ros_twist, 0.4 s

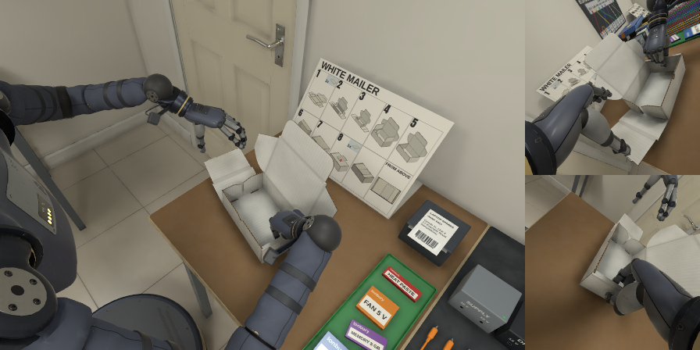R 519 -156 844, 3 3 -100, 6 100 3, 0, tips 16 38 121, 17 55 121, 6 46 60, -10 43 56, -22 41 51. L 519 137 943, 18 -25 -95, -71 64 -30, 96, tips 15 13 123, 21 -106 124, 4 -108 124, -12 -108 121, -28 -105 102. Base. Camera 245 -478 1569, 37 55 -75, 84 -55 1

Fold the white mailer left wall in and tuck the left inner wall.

right_twist: {linear: {x: 0.000, y: 0.000, z: 0.000}, angular: {x: 0.00, y: 0.00, z: 0.00}}
right_gripper: {position: 0.000}
right_thumb: {thumb_x: 0.000, thumb_y: 0.000, thumb_z: 0.000}
right_index: {index_x: 0.000, index_y: 0.000, index_z: 0.000}
right_middle: {middle_x: 0.000, middle_y: 0.000, middle_z: 0.000}
right_ring: {ring_x: 0.000, ring_y: 0.000, ring_z: 0.000}
right_little: {little_x: 0.000, little_y: 0.000, little_z: 0.000}
left_twist: {linear: {x: 0.008, y: 0.091, z: -0.027}, angular: {x: -0.04, y: -0.08, z: -0.69}}
left_gripper: {position: 0.096}
left_thumb: {thumb_x: 0.000, thumb_y: -0.003, thumb_z: 0.002}
left_index: {index_x: 0.001, index_y: 0.005, index_z: 0.003}
left_middle: {middle_x: 0.000, middle_y: 0.007, middle_z: 0.001}
left_ring: {ring_x: 0.000, ring_y: 0.007, ring_z: 0.001}
left_little: {little_x: 0.000, little_y: 0.005, little_z: 0.003}
cmd_vel: {linear: {x: 0.000, y: 0.000}, angular: {z: 0.000}}
